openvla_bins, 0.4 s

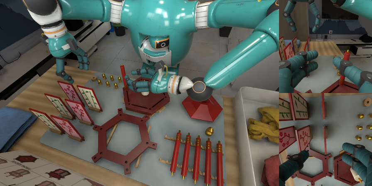R -227 -73 518, 6 67 74, 33 -72 61, 60, tips 0 -39 145, 12 38 147, -12 38 147. L -28 -61 524, -87 -21 44, 46 -68 58, 26, tips 0 22 145, 12 -21 146, -12 -21 146. Base. Camera 1340, -7 -67 -74

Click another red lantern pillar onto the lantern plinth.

128 128 128 128 128 128 122 128 128 128 128 128 128 128 128 128 108 148 108 122 102 99 53 128 128 128 128 128 128 128 128 128 128 128 128
